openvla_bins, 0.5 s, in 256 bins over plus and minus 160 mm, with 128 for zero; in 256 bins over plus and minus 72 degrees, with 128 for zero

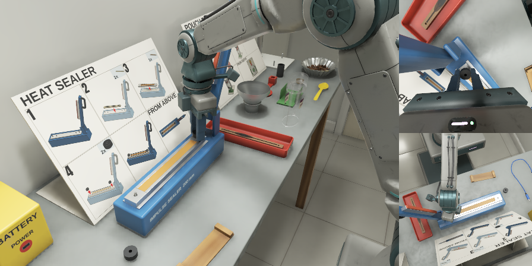R -4 -2 815, 0 83 55, 40 51 -76, 24. Camera 544, 0 -83 -55

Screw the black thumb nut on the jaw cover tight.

129 128 128 128 97 107 94
